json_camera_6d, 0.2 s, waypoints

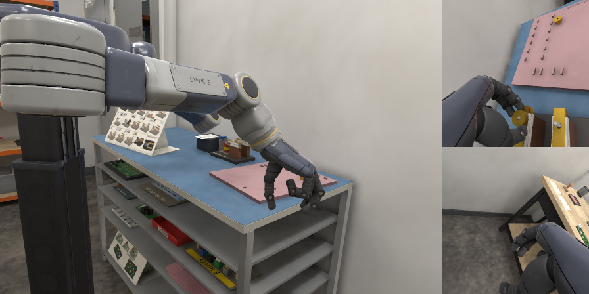R 134 112 601, -3 97 24, 100 4 -2, 49, tips 15 14 125, 24 79 126, 6 78 125, -10 40 66, -21 40 60. L 125 -44 1456, -2 97 25, -97 -9 24, 20, tips 15 -29 124, 25 -65 126, 6 -63 125, -9 -40 60, -21 -40 53. Base. Camera 428, 4 -97 -25
{"right": {"position": [0.134, 0.112, 0.601], "rotation": [0.031, -0.244, 0.969, 0.999, 0.039, -0.022], "gripper": 0.049, "thumb": [0.015, 0.014, 0.125], "index": [0.024, 0.079, 0.126], "middle": [0.006, 0.078, 0.125], "ring": [-0.010, 0.040, 0.066], "little": [-0.021, 0.040, 0.060]}, "left": {"position": [0.125, -0.044, 1.456], "rotation": [-0.254, 0.233, -0.939, -0.967, -0.086, 0.240], "gripper": 0.020, "thumb": [0.015, -0.029, 0.124], "index": [0.025, -0.065, 0.126], "middle": [0.006, -0.063, 0.125], "ring": [-0.009, -0.040, 0.060], "little": [-0.021, -0.040, 0.053]}, "base": [0.000, 0.000, 0.000]}

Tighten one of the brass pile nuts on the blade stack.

{"right": {"position": [0.134, 0.112, 0.601], "rotation": [0.031, -0.245, 0.969, 0.999, 0.038, -0.022], "gripper": 0.049, "thumb": [0.015, 0.014, 0.124], "index": [0.024, 0.079, 0.126], "middle": [0.006, 0.078, 0.125], "ring": [-0.010, 0.040, 0.066], "little": [-0.022, 0.040, 0.059]}, "left": {"position": [0.125, -0.043, 1.455], "rotation": [0.179, 0.253, -0.951, -0.984, 0.022, -0.179], "gripper": 0.025, "thumb": [0.015, -0.025, 0.124], "index": [0.025, -0.069, 0.126], "middle": [0.006, -0.067, 0.125], "ring": [-0.010, -0.040, 0.059], "little": [-0.021, -0.040, 0.054]}, "base": [0.000, 0.000, 0.000]}
